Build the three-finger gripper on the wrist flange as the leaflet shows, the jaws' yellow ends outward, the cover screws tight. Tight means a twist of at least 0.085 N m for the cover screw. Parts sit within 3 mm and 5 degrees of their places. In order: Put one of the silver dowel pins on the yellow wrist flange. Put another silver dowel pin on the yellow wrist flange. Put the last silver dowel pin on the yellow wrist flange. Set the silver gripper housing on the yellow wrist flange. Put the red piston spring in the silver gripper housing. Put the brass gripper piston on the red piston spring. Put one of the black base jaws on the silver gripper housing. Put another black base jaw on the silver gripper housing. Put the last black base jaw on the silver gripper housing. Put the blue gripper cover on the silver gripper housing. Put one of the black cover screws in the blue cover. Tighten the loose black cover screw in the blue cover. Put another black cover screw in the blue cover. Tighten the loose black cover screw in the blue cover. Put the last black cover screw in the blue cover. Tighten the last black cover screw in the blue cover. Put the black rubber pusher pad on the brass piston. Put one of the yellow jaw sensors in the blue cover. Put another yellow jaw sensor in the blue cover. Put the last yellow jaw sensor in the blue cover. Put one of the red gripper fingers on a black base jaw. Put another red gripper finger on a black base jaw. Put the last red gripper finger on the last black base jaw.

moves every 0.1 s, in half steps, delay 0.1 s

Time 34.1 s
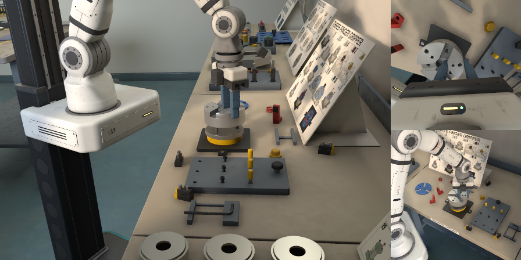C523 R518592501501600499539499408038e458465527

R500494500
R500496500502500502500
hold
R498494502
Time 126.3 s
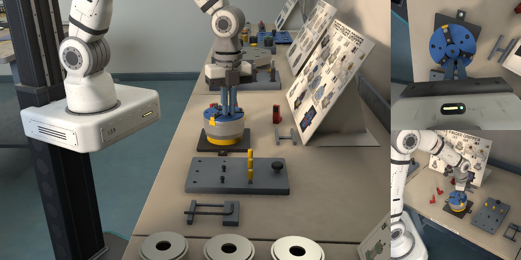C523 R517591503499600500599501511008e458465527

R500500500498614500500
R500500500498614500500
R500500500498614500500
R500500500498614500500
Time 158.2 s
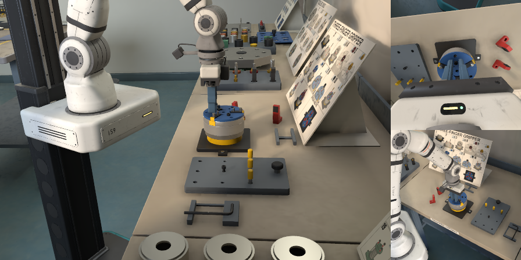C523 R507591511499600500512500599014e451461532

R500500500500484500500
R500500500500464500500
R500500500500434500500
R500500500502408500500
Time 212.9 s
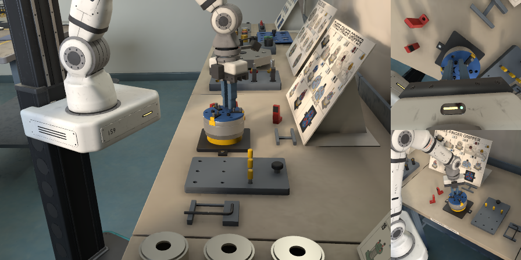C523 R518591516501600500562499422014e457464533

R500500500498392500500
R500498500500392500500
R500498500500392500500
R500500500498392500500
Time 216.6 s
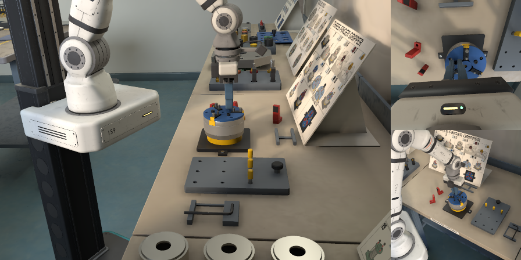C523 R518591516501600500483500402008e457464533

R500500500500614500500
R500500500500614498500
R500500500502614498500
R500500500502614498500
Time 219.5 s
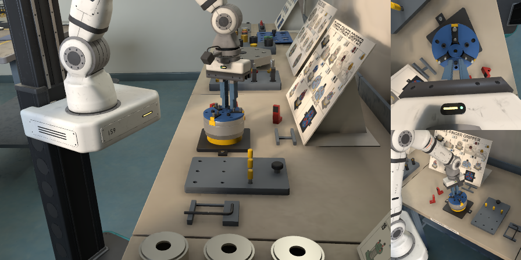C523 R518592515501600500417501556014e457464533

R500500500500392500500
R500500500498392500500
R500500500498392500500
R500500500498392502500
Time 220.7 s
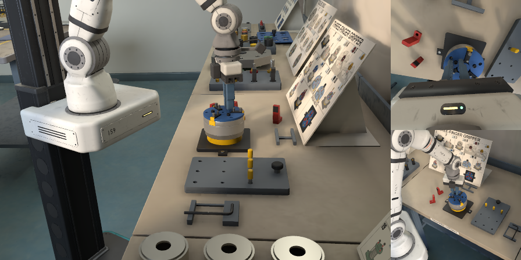C523 R518591515501600499519499402014e457464533

R500500500500394500500
R500500500500394502500
R500500500498392500500
R500500500498392500500
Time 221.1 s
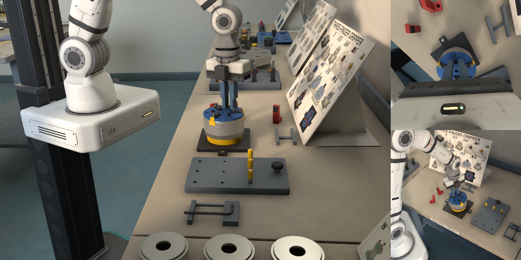C523 R518592515501600500588499452014e457464533

R500498500498392500500
R500500500500392500500
R500500500500392500500
R498500500498392500500
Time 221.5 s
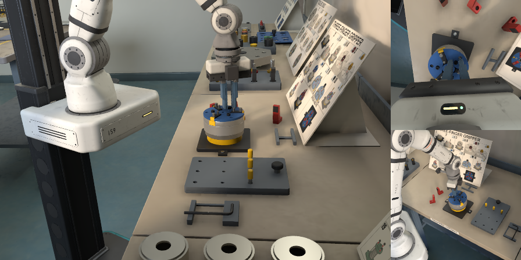C523 R518592516501600500596499528014e457464533

R500498500498394500500
R500500500500412500500
R500500500500434500500
R500500500500464500500
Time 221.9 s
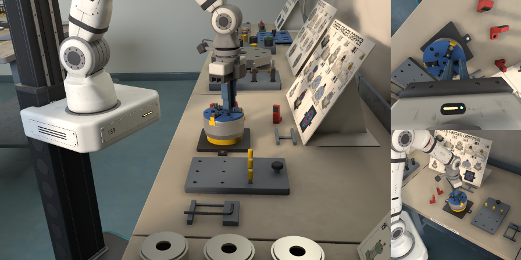C523 R518591516501600500561499579014e457464533

R500498500500486500500
R500500500
R500500500500500500486
hold
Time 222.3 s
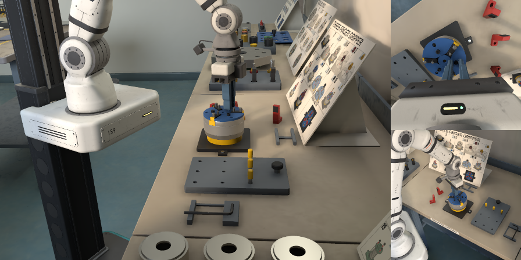C523 R518592515501600500547499588014e457464533

hold
hold
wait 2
R500500500500526500500
R500500500500554500500
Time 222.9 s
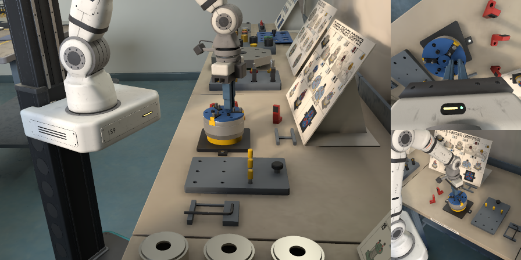C523 R519592516501600500547500588009e457464533

R500500500500580500500
R500500500500598500500
R500500500502608500500
R500500500502610500500
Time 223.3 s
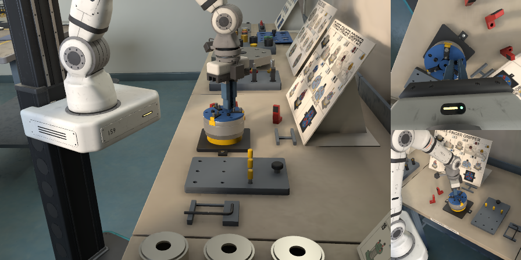C523 R519592516501600499585499552009e457464533

R500500500500610500500
R500500500500610500500
R500500500500610498500
R500500500502610498500
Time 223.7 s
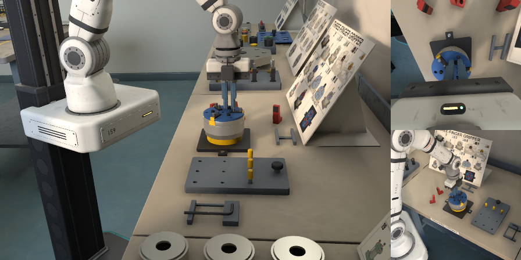C523 R519592516501600499597499475009e457464533

R500500500502610500500
R500500500502610500500
R500500500500610500500
R500500500500610500500
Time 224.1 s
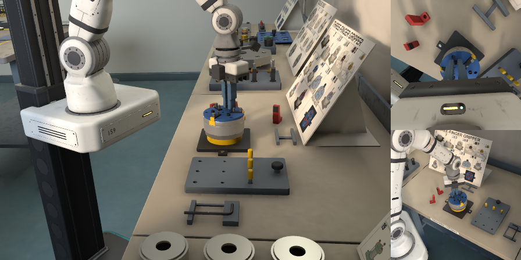C523 R519592515501600500550499413009e457464533

R500500500500612500500
R500500500502608500500
R500500500502588498500
R500500500500566498500
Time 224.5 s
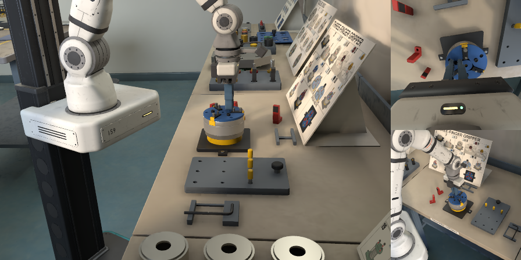C523 R518592515501600500473500404009e457464533

R500498500500554500500
R500498500502552500500
R500498500502552500500
R498500500500552500500
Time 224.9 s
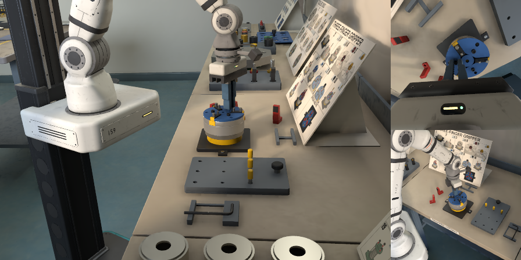C523 R519592515501600500435500424009e457464533

R498500500500552500500
R498500500500552500500
R500500500500552500500
R500500500500552500500
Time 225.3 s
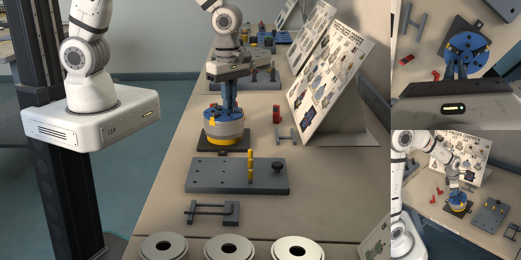C523 R518592516501600500411501454008e457464533

R500500500500554500500
R500500500502554500500
R500500500502554500500
R500500500500554498500
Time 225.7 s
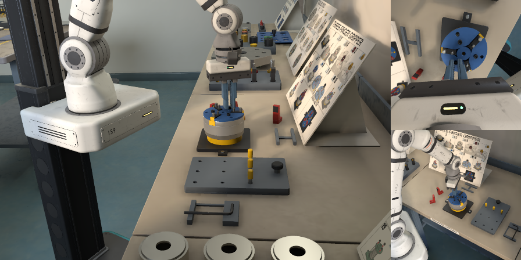C523 R518592516501600499401501486008e457464533

R498500500500552498500
R498500500500552500500
R498500500500552500500
R498500500500552500500
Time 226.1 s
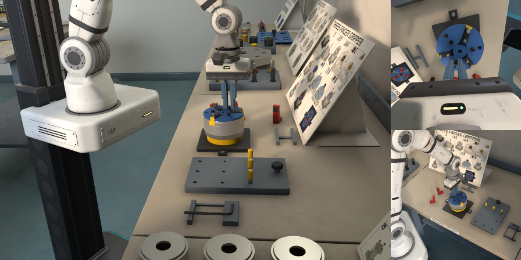C523 R519592516501600500404501529009e457464533

R500500500502552500500
R498500500502554500500
R498500500500554500500
R500500500500548500500
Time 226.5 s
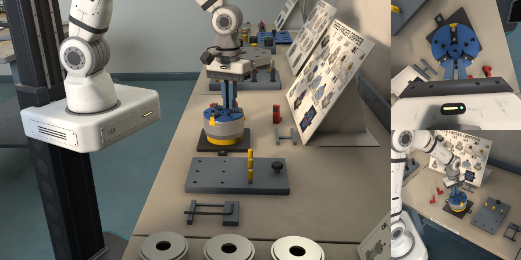C523 R519592515501600500419501559008e457464533

R500500500500530500500
hold
hold
hold
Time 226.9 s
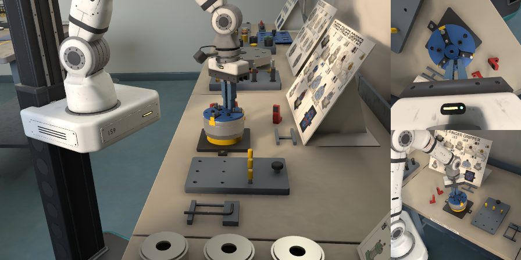C523 R518592515501600500438501579008e457464533

R500500500500500500510
R500500500500500500505
hold
hold
hold
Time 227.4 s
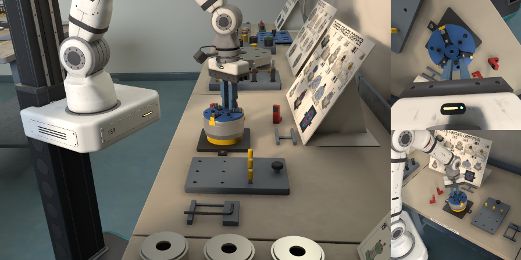C523 R518592515501600500438501579014e457464533

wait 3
R500492500
R500482500
R500472500
R500466498500498500525
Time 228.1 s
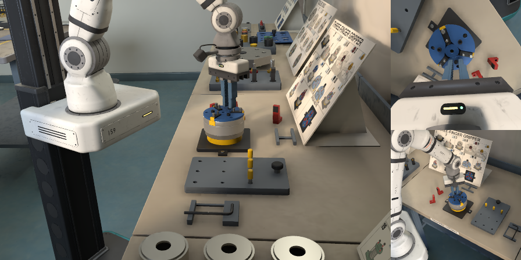C523 R518590515501600500438501579013e456463533

R506462486500486500500
R511464470500474500500
R518474451500464500500
R522486439500460500500
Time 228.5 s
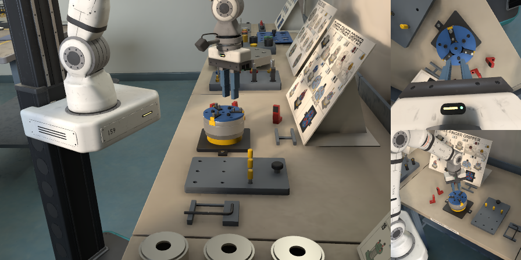C523 R520583512501600500431501572026e452462533

R524494433500460500500
R526500429500458500500
R529504417498450500500
R535506405498444500500
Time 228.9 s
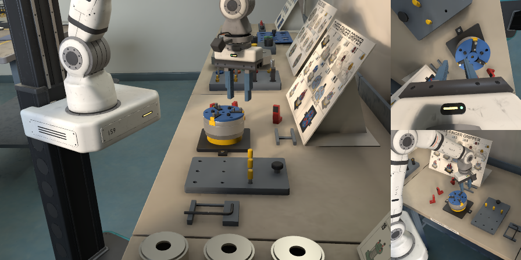C523 R524581499501600501413501549038e456464527

R537510399498440500500
R537516401498438500500
R535524403498438500500
R535532405500438500500
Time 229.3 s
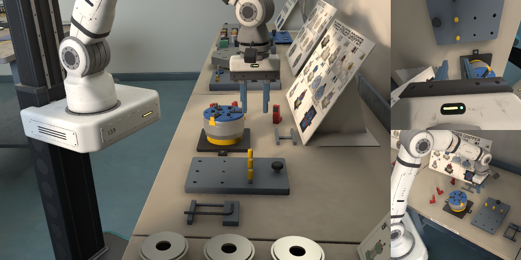C523 R532583478501600500400501509038e465471517

R531546411500438500500
R528558423498442500500
R518562447498450500500
R511556472498460500500
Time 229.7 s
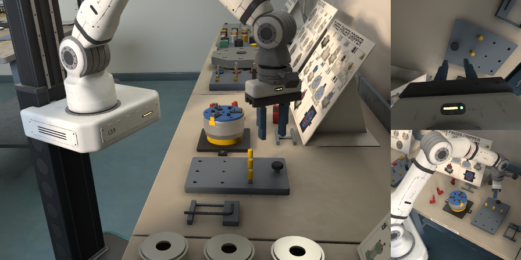C523 R538591462501600501405501470038e474483504

R506542488498474500500
R502526496498486500500
R500514500500494498500
hold
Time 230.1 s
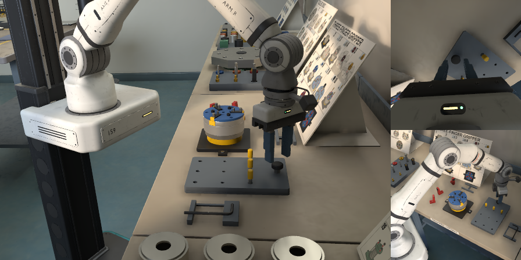C523 R540601456500600500415500447038e478489500

R500500502500500500500
hold
hold
hold
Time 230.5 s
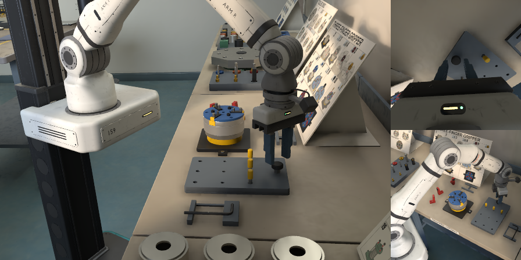C523 R540602456500600500416500445038e478489500

hold
R500510500
R500520500
R500522500
R500514500
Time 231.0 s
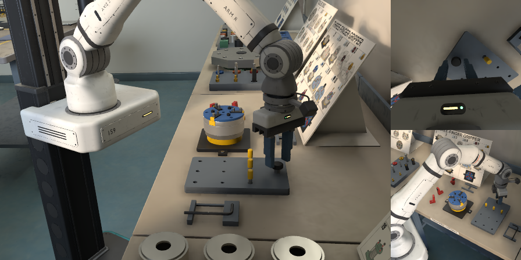C523 R540604456500600500416500446038e479490500

R498506500
hold
R500500500
R500500500500500500476
hold
